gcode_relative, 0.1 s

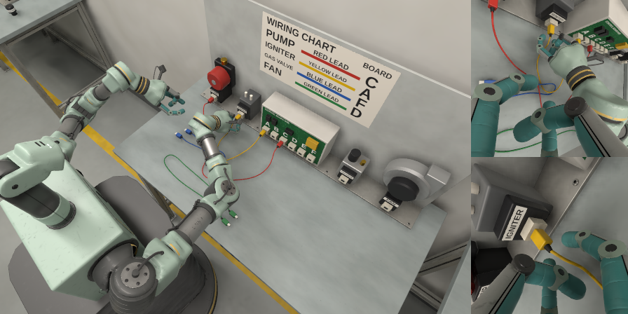R 687 121 920, 76 7 -64, -64 -5 -76, 36, tips 0 29 102, 22 12 146, -22 12 147. L 525 231 1070, 57 -48 -67, 52 -43 74, 35, tips 0 -28 103, 21 -12 147, -21 -12 147. Base. Camera 155 -455 1896, 35 39 -85, 71 -71 -3

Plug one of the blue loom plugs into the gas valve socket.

T1 G91 G1 X-10.1 Y-4.8 Z5.3 A0.0 B0.0 C0.0 S36.6
T2 G91 G1 X0.7 Y-2.8 Z0.2 A0.1 B-0.5 C4.5 S35.7
